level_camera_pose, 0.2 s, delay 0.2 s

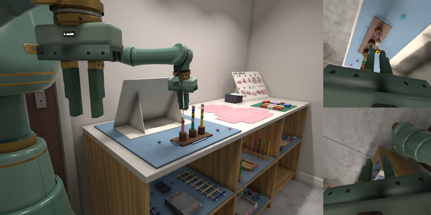R -117 69 286, 0 100 0, -98 0 20, 26. L 93 174 770, 10 98 16, -83 -1 56, 13. Base. Camera 1142, 0 23 97, 100 0 0
R471517322500600500402500520026 L523544442510598516417499556013 B500500500

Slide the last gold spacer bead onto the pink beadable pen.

L523546442511598516417500556010
